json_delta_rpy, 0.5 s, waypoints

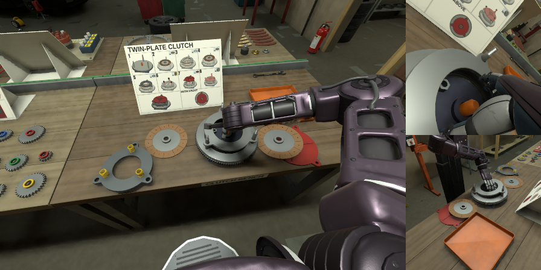R 491 -209 925, -6 -6 -100, 93 -36 -4, 81, tips 34 5 105, 24 110 91, 5 110 99, -13 103 97, -32 103 71. Base. Head -13 52. Camera 123 -21 1429, 60 -14 -79, -23 -97 0

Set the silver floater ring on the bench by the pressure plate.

{"arm": {"position": {"x": 3.0, "y": 2.3, "z": 5.7}, "rotation": {"roll": 0.6, "pitch": -0.8, "yaw": -0.8}, "thumb": {"thumb_x": 23.8, "thumb_y": -27.2, "thumb_z": -19.4}, "index": {"index_x": -14.9, "index_y": 12.3, "index_z": -14.1}, "middle": {"middle_x": -1.9, "middle_y": -13.4, "middle_z": 5.8}, "ring": {"ring_x": 2.9, "ring_y": -13.3, "ring_z": 6.1}, "little": {"little_x": -0.9, "little_y": 0.1, "little_z": -0.2}}, "base": {"forward": -0.1, "left": 0.0, "turn_left": 0.0}}
